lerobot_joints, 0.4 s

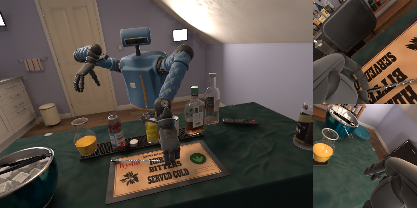R joints 125 15 -88 98 -104 90 -98, 563 1 1018, 0 0 -100, 100 0 0, 96, tips 17 -13 122, 29 106 123, 6 107 125, -18 107 121. L joints -46 134 14 77 83 -35 82, 638 563 785, -3 1 -100, -71 -70 1, 0, tips 16 -38 107, 24 -52 109, 6 -45 63, -14 -43 56. Torso joints 217. Camera 1030 834 1218, -74 -57 -37, -58 81 -9
{"right_j1.pos": 124.6, "right_j2.pos": 15.4, "right_j3.pos": -88.4, "right_j4.pos": 97.9, "right_j5.pos": -104.3, "right_j6.pos": 89.6, "right_j7.pos": -97.7, "right_grip.pos": 100, "right_thumb_x.pos": 16.8, "right_thumb_y.pos": -12.6, "right_thumb_z.pos": 122.0, "right_index_x.pos": 29.1, "right_index_y.pos": 105.9, "right_index_z.pos": 123.5, "right_middle_x.pos": 5.6, "right_middle_y.pos": 106.9, "right_middle_z.pos": 124.6, "right_ring_x.pos": -18.0, "right_ring_y.pos": 106.8, "right_ring_z.pos": 121.1, "left_j1.pos": -45.9, "left_j2.pos": 134.3, "left_j3.pos": 13.9, "left_j4.pos": 76.9, "left_j5.pos": 83.0, "left_j6.pos": -34.7, "left_j7.pos": 82.1, "left_grip.pos": 0, "left_thumb_x.pos": 16.3, "left_thumb_y.pos": -37.7, "left_thumb_z.pos": 106.9, "left_index_x.pos": 24.3, "left_index_y.pos": -51.6, "left_index_z.pos": 109.0, "left_middle_x.pos": 5.6, "left_middle_y.pos": -44.8, "left_middle_z.pos": 63.4, "left_ring_x.pos": -13.5, "left_ring_y.pos": -42.6, "left_ring_z.pos": 56.4, "t1.pos": 217.1}

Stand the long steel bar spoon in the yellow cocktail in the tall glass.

{"right_j1.pos": 124.6, "right_j2.pos": 15.4, "right_j3.pos": -88.4, "right_j4.pos": 97.9, "right_j5.pos": -104.4, "right_j6.pos": 89.6, "right_j7.pos": -97.7, "right_grip.pos": 100, "right_thumb_x.pos": 16.8, "right_thumb_y.pos": -12.6, "right_thumb_z.pos": 122.0, "right_index_x.pos": 29.1, "right_index_y.pos": 105.9, "right_index_z.pos": 123.5, "right_middle_x.pos": 5.6, "right_middle_y.pos": 106.9, "right_middle_z.pos": 124.6, "right_ring_x.pos": -18.0, "right_ring_y.pos": 106.8, "right_ring_z.pos": 121.1, "left_j1.pos": -37.6, "left_j2.pos": 132.8, "left_j3.pos": 14.5, "left_j4.pos": 78.5, "left_j5.pos": 87.7, "left_j6.pos": -40.7, "left_j7.pos": 74.3, "left_grip.pos": 0, "left_thumb_x.pos": 18.1, "left_thumb_y.pos": -43.5, "left_thumb_z.pos": 104.3, "left_index_x.pos": 23.4, "left_index_y.pos": -44.4, "left_index_z.pos": 104.4, "left_middle_x.pos": 5.6, "left_middle_y.pos": -44.8, "left_middle_z.pos": 64.4, "left_ring_x.pos": -13.4, "left_ring_y.pos": -42.2, "left_ring_z.pos": 56.7, "t1.pos": 217.1}
